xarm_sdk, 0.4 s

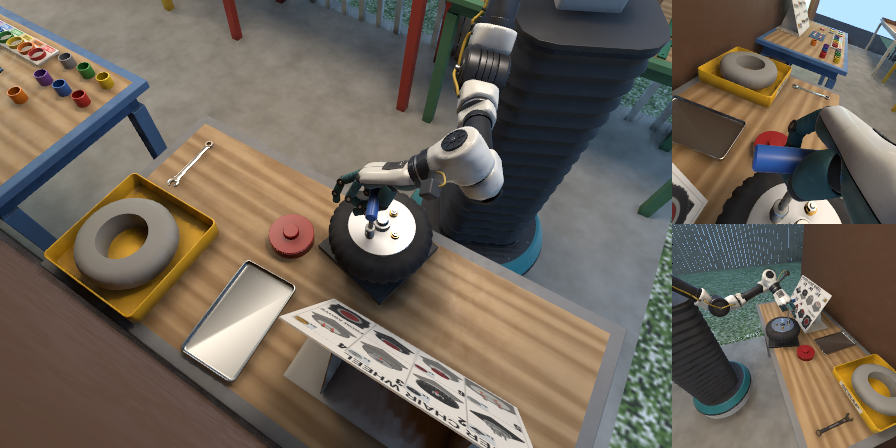R 539 -452 213, 31 -28 -91, -39 -91 14, 2, tips 20 58 113, 20 45 81, 4 106 126, -6 33 55, -24 38 55. Base. Camera 961 -440 887, -51 -7 -86, -13 99 -1
arm.set_servo_cartesian([538.6, -451.7, 213.2, 171.1, -23.3, -19.9])
arm.set_gripper_position(17)
arm.move_thumb(20.0, 58.4, 113.2)
arm.move_index(20.3, 44.9, 81.5)
arm.move_middle(3.9, 105.9, 125.5)
arm.move_ring(-5.7, 33.2, 55.4)
arm.move_little(-23.9, 38.2, 54.6)
base.move(0.0, 0.0, 0.0)

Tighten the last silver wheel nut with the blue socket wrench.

arm.set_servo_cartesian([534.7, -451.6, 213.1, 171.1, -23.2, -28.2])
arm.set_gripper_position(0)
arm.move_thumb(22.3, 77.8, 100.2)
arm.move_index(19.6, 42.7, 81.4)
arm.move_middle(3.9, 105.5, 125.5)
arm.move_ring(-5.4, 34.6, 55.4)
arm.move_little(-21.1, 36.5, 51.3)
base.move(0.1, 0.0, 0.0)
